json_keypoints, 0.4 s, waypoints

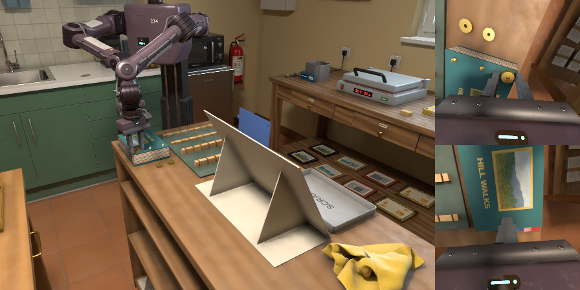R 466 81 65, 11 13 -98, 76 -65 0, 0. L 621 185 68, 0 0 -100, 89 -45 0, 33. Base. Camera 1556 824 603, -85 -29 -43, -32 95 0
{"right": {"points": [452.7, 65.2, 182.8, 458.7, 87.6, 64.6, 473.9, 74.7, 64.7]}, "left": {"points": [621.6, 184.3, 188.2, 644.5, 172.6, 68.1, 597.7, 196.5, 68.3]}, "base": [0.0, 0.0, 0.000]}

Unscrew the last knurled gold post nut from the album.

{"right": {"points": [452.8, 65.4, 181.2, 458.8, 88.0, 63.1, 474.1, 75.0, 63.1]}, "left": {"points": [622.2, 184.9, 187.7, 636.6, 177.3, 67.6, 606.9, 192.9, 67.8]}, "base": [0.0, 0.1, 0.000]}
